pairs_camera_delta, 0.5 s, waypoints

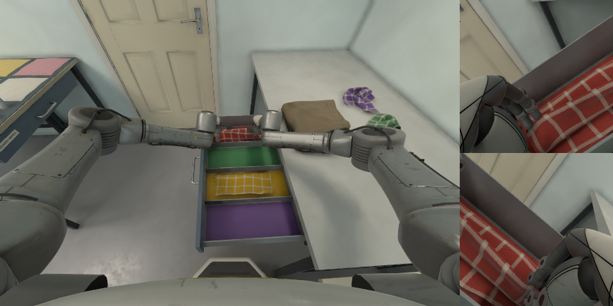R 133 -104 912, 0 55 84, -15 -83 54, 0, tips 17 43 134, 25 56 136, 6 54 137, -12 51 131. L -56 -92 885, 9 57 82, 1 82 -57, 57, tips 13 -15 134, 25 -91 135, 7 -87 135, -11 -87 131. Base. Head 0 52. Camera 1375, 0 -62 -79

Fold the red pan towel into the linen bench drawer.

R: position x=+1 y=+1 z=+0 rotation rx=+0.0 ry=+0.2 rz=-0.1 grip=+1 thumb thumb_x=+2 thumb_y=+22 thumb_z=-9 index index_x=-3 index_y=-15 index_z=-5 middle middle_x=+0 middle_y=-9 middle_z=-4 ring ring_x=+0 ring_y=+1 ring_z=+0 | L: position x=+5 y=+11 z=-9 rotation rx=-1.8 ry=+0.1 rz=-1.7 grip=+22 thumb thumb_x=-2 thumb_y=+10 thumb_z=+0 index index_x=-2 index_y=-13 index_z=-1 middle middle_x=+0 middle_y=-10 middle_z=+0 ring ring_x=+0 ring_y=-10 ring_z=+0 | base forward=+0 left=+0 turn_left=+0.1
